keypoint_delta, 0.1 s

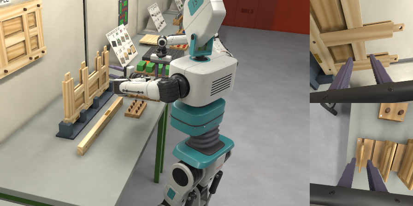R 79 806 1964, 0 100 1, -97 0 24, 30. L -230 736 1891, -83 1 56, -1 -100 0, 47. Base. Camera 939, 3 45 89, 100 -6 0

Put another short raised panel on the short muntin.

R500504500500501500500501500 L500500500 B500500500
